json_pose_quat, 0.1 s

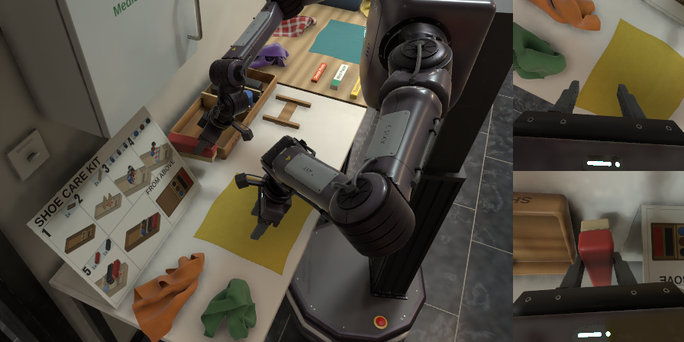R 548 -22 858, 49 -8 -87, 17 98 0, 43. L 353 265 894, 34 4 -94, 10 -99 0, 59. Base. Camera 280 893 1781, 8 -67 -74, -99 -12 0
{"right": {"position": [0.548, -0.022, 0.858], "rotation": [0.258, 0.084, 0.962, -0.020], "gripper": 0.043}, "left": {"position": [0.353, 0.265, 0.894], "rotation": [0.010, -0.983, -0.049, -0.174], "gripper": 0.059}, "base": [0.000, 0.000, 0.000]}

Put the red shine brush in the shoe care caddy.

{"right": {"position": [0.535, -0.034, 0.874], "rotation": [0.259, 0.095, 0.961, -0.023], "gripper": 0.035}}
